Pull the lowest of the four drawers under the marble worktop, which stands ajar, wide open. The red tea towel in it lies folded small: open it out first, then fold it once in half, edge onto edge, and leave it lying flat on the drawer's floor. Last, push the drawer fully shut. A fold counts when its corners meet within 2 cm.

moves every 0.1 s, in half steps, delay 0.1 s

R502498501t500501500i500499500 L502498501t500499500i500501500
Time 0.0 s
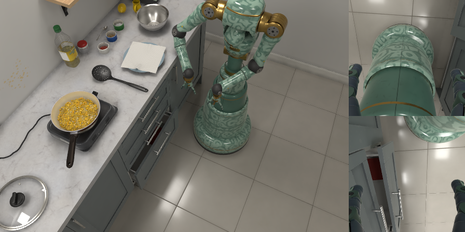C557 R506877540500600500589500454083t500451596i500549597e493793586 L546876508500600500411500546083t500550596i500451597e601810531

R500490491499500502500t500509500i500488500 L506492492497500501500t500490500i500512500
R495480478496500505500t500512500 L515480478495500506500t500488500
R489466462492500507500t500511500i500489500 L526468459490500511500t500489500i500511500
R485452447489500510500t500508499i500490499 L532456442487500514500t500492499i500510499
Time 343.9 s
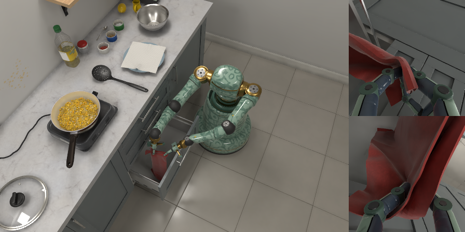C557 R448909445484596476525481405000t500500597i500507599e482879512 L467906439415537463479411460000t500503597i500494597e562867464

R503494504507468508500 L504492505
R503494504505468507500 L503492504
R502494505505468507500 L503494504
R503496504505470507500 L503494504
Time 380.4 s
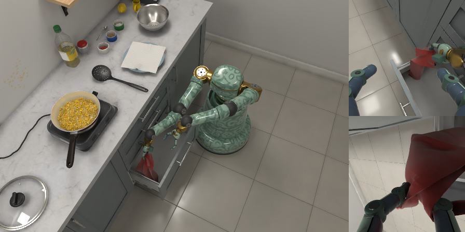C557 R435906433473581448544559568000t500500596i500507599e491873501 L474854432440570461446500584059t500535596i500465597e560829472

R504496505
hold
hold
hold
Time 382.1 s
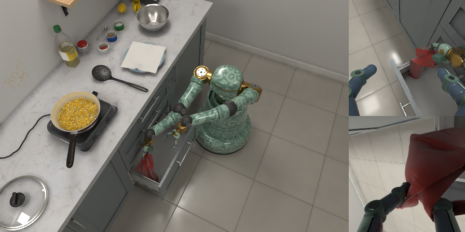C557 R435906433473581448544559568000t500500596i500507599e491873501 L474854432440570461446500584059t500535596i500465597e560829472

hold
hold
hold
hold
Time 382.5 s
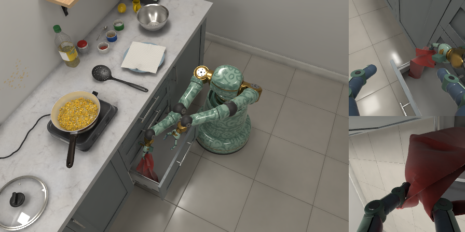C557 R435906433473581448544559568000t500500596i500507599e491873501 L474854432440570461446500584059t500535596i500465597e560829472

hold
hold
hold
hold
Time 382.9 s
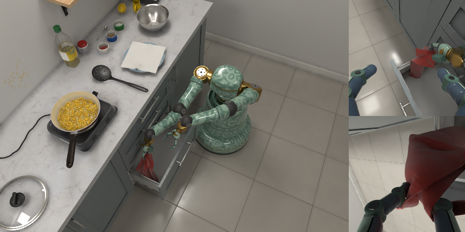C557 R435906433473581448544559568000t500500596i500507599e491873501 L474854432440570461446500584059t500535596i500465597e560829472

hold
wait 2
R499498497492504503500
R495498493483506507500
R496500491481506506500
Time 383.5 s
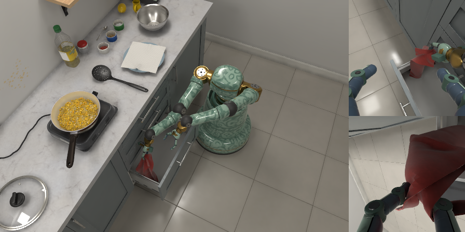C557 R434906432470577443544564563000t500500596i500507599e492875502 L474854432440570461446500584059t500535596i500465597e560829472

R497502492484506505500
R498502495486504504500
R497502496489502503500
R498506499494502503500
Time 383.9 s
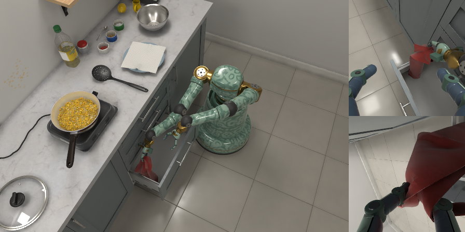C557 R433907430467570437544571555000t500500596i500507599e492876502 L474854432440570461446500584059t500535596i500465597e560829472

R502508501496502503500
R502512501498502504500
R503514504
R506514510
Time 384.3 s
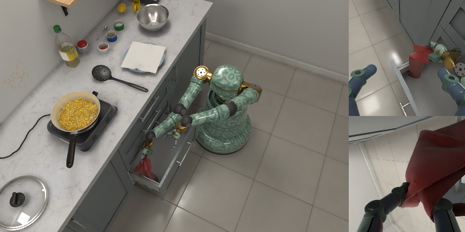C557 R432910429464568436544573553000t500500596i500507599e491876503 L474854432440570461446500584059t500535596i500465597e560829472

R509514516503500499500
R513512523504502500500
R516510529506502501500
R522508536511500501500
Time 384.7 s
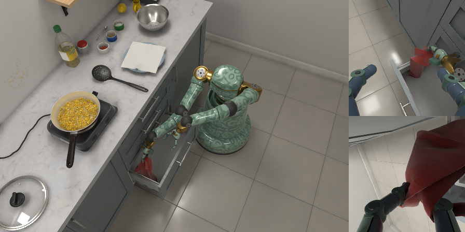C557 R434913433464570439544571555000t500500596i500507599e496884503 L474854432440570461446500584059t500535596i500465597e560829472

R525506543513498500500
R528506546515498501500
R527506548517500502500e522536514
R525504543515500501500e518530517
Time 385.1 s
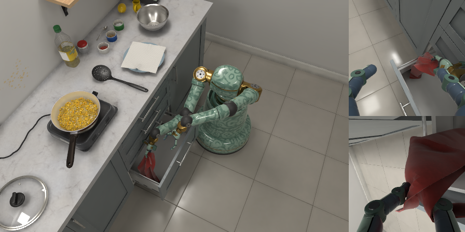C557 R439915443464576447543565563000t500500596i500507599e503893506 L474854432440570461446500584059t500535596i500465597e560829472

R523502537512500502500
R520502531510498503500
R517502527508498502500
R514502521506500501500
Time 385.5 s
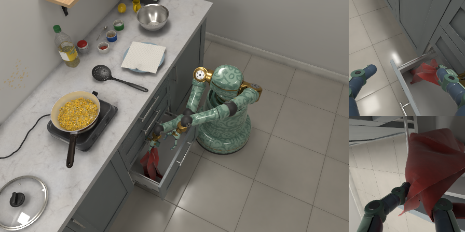C557 R443916450463580452542560568000t500500596i500507599e507898508 L474854432440570461446500584059t500535596i500465597e560829472

R512502515504502500500
R509500509503500499500
R504498505
hold
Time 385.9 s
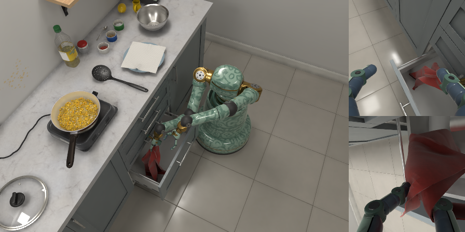C557 R444917452463581454542558570000t500500596i500507599e509900509 L474854432440570461446500584059t500535596i500465597e560829472

hold
hold
hold
hold
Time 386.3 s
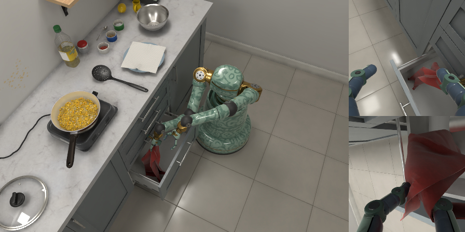C557 R444917452463581454542558570000t500500596i500507599e509900509 L474854432440570461446500584059t500535596i500465597e560829472

hold
hold
hold
hold
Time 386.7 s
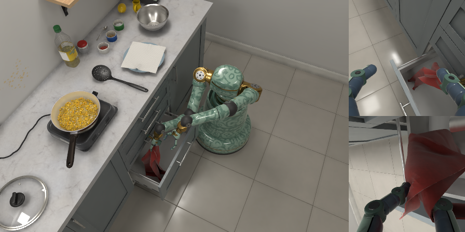C557 R444917452463581454542558570000t500500596i500507599e508900509 L474854432440570461446500584059t500535596i500465597e560829472

hold
hold
hold
hold
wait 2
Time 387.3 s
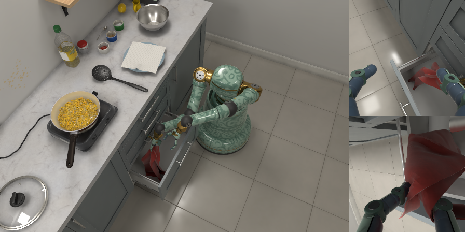C557 R444917452463581454542558570000t500500596i500507599e508900509 L474854432440570461446500584059t500535596i500465597e560829472

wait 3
R499486497
R496472491496500500500
R492468485493500501500
R490470481492500503500
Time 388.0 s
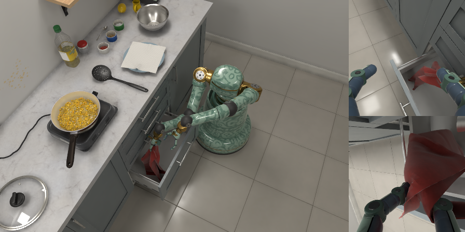C557 R443914451463580453542560568000t500500596i500507599e507897507 L474854432440570461446500584059t500535596i500465597e560829472

R488474476490500502500
R484476471488502501500
R478478464486502501500
R476482456480502503500
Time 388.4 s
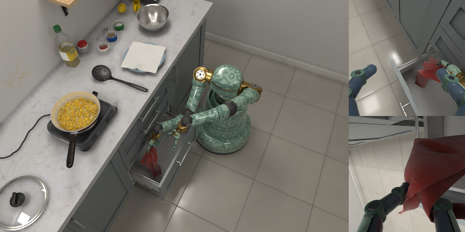C557 R440909444462576447542565563000t500500596i500507599e503892505 L474854432440570461446500584059t500535596i500465597e560829472

R475488453478502502500
R477492454480500503500
R481494463483500502500
R485498469487502500500
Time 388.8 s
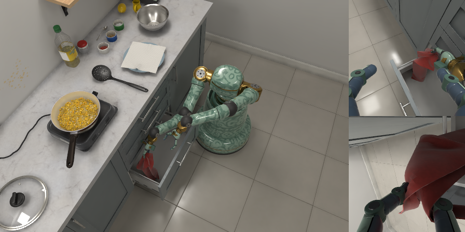C557 R434907434461567437541574553000t500500596i500507599e498885503 L474854432440570461446500584059t500535596i500465597e560829472

R488500476488502501500
R493500483490500502500
R497502489495500502500
R498500495496500503500
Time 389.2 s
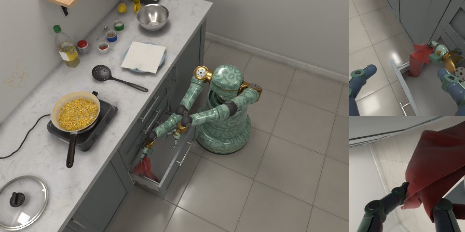C557 R431907428460561432541578546000t500500596i500507599e493879503 L474854432440570461446500584059t500535596i500465597e560829472

hold
R505498503
hold
hold
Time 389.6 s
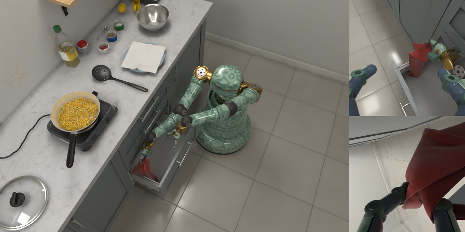C557 R431908427460560431541579545000t500500596i500507599e492878503 L474854432440570461446500584059t500535596i500465597e560829472

R504496505
hold
hold
hold
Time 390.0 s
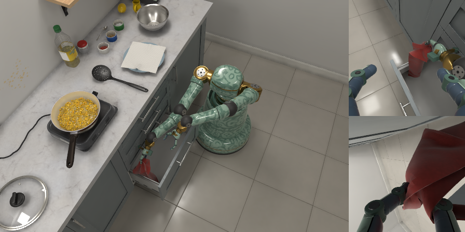C557 R431908427460560431541579545000t500500596i500507599e492878503 L474854432440570461446500584059t500535596i500465597e560829472

hold
R506510506
R507524508
R507526513
R511522517503500499500
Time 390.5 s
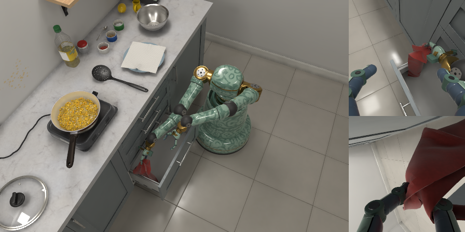C557 R431912428460560431541579546000t500500596i500507599e493880504 L474854432440570461446500584059t500535596i500465597e560829472

R516514525508500497500
R520508531513500498500
R521504538514500499500
R523502542516500499500
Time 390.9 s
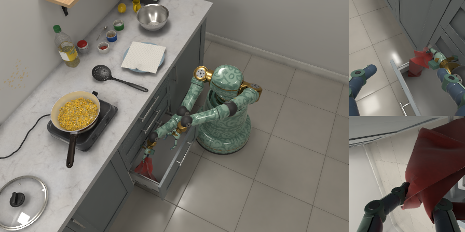C557 R434915434461566436542575552000t500500596i500507599e498888504 L474854432440570461446500584059t500535596i500465597e560829472

R524502540516500499500
R522504536514500499500e525520500
R519506533513500500500
R518508530512500502500
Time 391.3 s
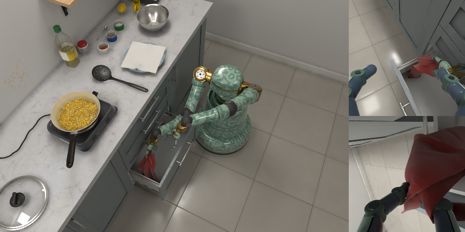C557 R439917442461573444542568560000t500500596i500507599e505894505 L474854432440570461446500584059t500535596i500465597e560829472

R517510527512500502500
R518512525511500501500
R514512521508500502500
R511512517508498502500
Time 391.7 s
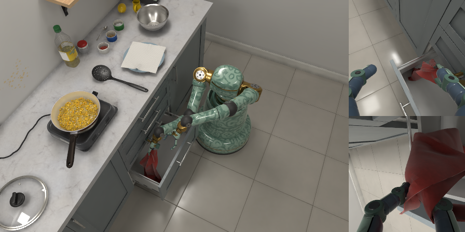C557 R442920447460577450541564565000t500500596i500507599e509898507 L474854432440570461446500584059t500535596i500465597e560829472

R509508514
R506504510
hold
hold
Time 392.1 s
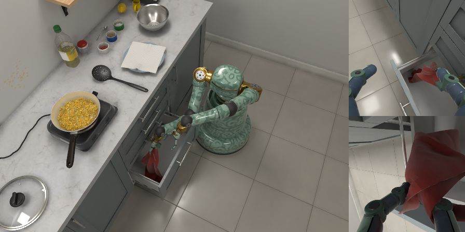C557 R443922449460578451540562567000t500500596i500507599e510900508 L474854432440570461446500584059t500535596i500465597e560829472

R502498501
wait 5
R504494509502500501500
R509492516504500500500
R516494522506500501500
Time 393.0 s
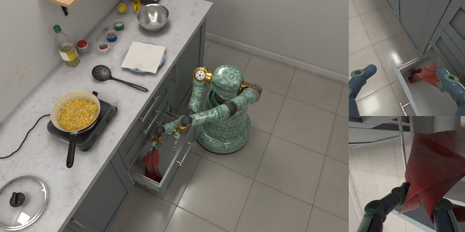C557 R443921451460578453540561568000t500500596i500507599e511900508 L474854432440570461446500584059t500535596i500465597e560829472

R518494525507498504500
R518496525507498504500
R516498525506500501500
R514500521506500501500
